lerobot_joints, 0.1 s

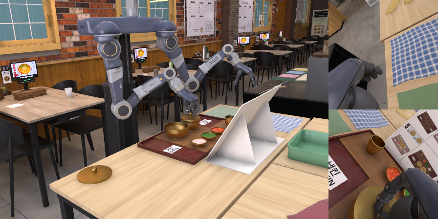R joints -56 10 -7 105 -22 -86 37, 318 112 96, 0 0 -100, 93 38 0, 1, tips 13 35 124, 22 44 122, 8 59 125, -10 43 56, -22 41 51. L joints 67 35 -15 93 27 -92 -22, 408 551 183, 0 0 -100, -94 -35 0, 96, tips 15 12 123, 21 -106 124, 4 -106 125, -13 -107 122, -28 -104 102. Torso joints 634. Base. Camera 1167 -1057 547, -64 72 -28, 75 66 -4
{"right_j1.pos": -56.2, "right_j2.pos": 10.4, "right_j3.pos": -7.0, "right_j4.pos": 105.2, "right_j5.pos": -22.1, "right_j6.pos": -86.1, "right_j7.pos": 37.0, "right_grip.pos": 1, "right_thumb_x.pos": 13.4, "right_thumb_y.pos": 35.3, "right_thumb_z.pos": 123.9, "right_index_x.pos": 22.0, "right_index_y.pos": 43.9, "right_index_z.pos": 121.7, "right_middle_x.pos": 7.9, "right_middle_y.pos": 59.1, "right_middle_z.pos": 125.3, "right_ring_x.pos": -10.1, "right_ring_y.pos": 42.9, "right_ring_z.pos": 55.8, "right_little_x.pos": -21.8, "right_little_y.pos": 41.4, "right_little_z.pos": 51.0, "left_j1.pos": 66.9, "left_j2.pos": 34.9, "left_j3.pos": -15.3, "left_j4.pos": 92.8, "left_j5.pos": 26.9, "left_j6.pos": -92.2, "left_j7.pos": -21.5, "left_grip.pos": 100, "left_thumb_x.pos": 15.1, "left_thumb_y.pos": 12.0, "left_thumb_z.pos": 123.1, "left_index_x.pos": 21.1, "left_index_y.pos": -105.7, "left_index_z.pos": 124.2, "left_middle_x.pos": 4.0, "left_middle_y.pos": -106.2, "left_middle_z.pos": 125.3, "left_ring_x.pos": -12.5, "left_ring_y.pos": -106.9, "left_ring_z.pos": 121.5, "left_little_x.pos": -28.1, "left_little_y.pos": -104.4, "left_little_z.pos": 102.2, "t1.pos": 634.4, "forward.pos": 0.0, "left.pos": 0.0, "turn_left.pos": 0.0}

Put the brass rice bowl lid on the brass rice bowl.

{"right_j1.pos": -56.4, "right_j2.pos": 8.9, "right_j3.pos": -7.3, "right_j4.pos": 105.7, "right_j5.pos": -22.9, "right_j6.pos": -84.0, "right_j7.pos": 38.1, "right_grip.pos": 0, "right_thumb_x.pos": 13.7, "right_thumb_y.pos": 51.8, "right_thumb_z.pos": 118.1, "right_index_x.pos": 21.4, "right_index_y.pos": 41.9, "right_index_z.pos": 121.4, "right_middle_x.pos": 5.5, "right_middle_y.pos": 43.2, "right_middle_z.pos": 117.3, "right_ring_x.pos": -10.2, "right_ring_y.pos": 43.2, "right_ring_z.pos": 55.6, "right_little_x.pos": -21.4, "right_little_y.pos": 41.4, "right_little_z.pos": 51.0, "left_j1.pos": 66.9, "left_j2.pos": 34.9, "left_j3.pos": -15.3, "left_j4.pos": 92.9, "left_j5.pos": 26.9, "left_j6.pos": -92.2, "left_j7.pos": -21.5, "left_grip.pos": 100, "left_thumb_x.pos": 15.1, "left_thumb_y.pos": 12.0, "left_thumb_z.pos": 123.1, "left_index_x.pos": 21.1, "left_index_y.pos": -105.7, "left_index_z.pos": 124.2, "left_middle_x.pos": 4.0, "left_middle_y.pos": -106.2, "left_middle_z.pos": 125.3, "left_ring_x.pos": -12.5, "left_ring_y.pos": -106.9, "left_ring_z.pos": 121.5, "left_little_x.pos": -28.1, "left_little_y.pos": -104.4, "left_little_z.pos": 102.2, "t1.pos": 634.4, "forward.pos": -0.3, "left.pos": 0.1, "turn_left.pos": 0.0}
